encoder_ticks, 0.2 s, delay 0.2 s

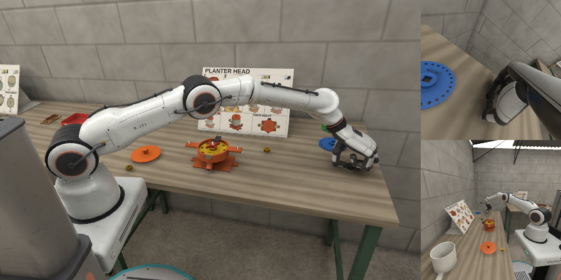R joints 65 70 40 -43 50 39, 370 -813 -2, 0 0 -100, -17 -98 0, 14, tips 24 41 155, 24 92 156, 9 61 105, -14 57 94, -31 55 85. Torso joints 524. Base. Camera -460 -455 627, 84 15 -52, 13 -99 -7
2791,2840,2501,1555,2617,2490,14,24,41,155,24,92,156,9,61,105,-14,57,94,-31,55,85,524,0,0,2048

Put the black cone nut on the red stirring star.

2791,2840,2501,1556,2617,2490,8,24,44,155,25,86,156,9,61,105,-14,57,93,-30,55,85,523,0,0,2048
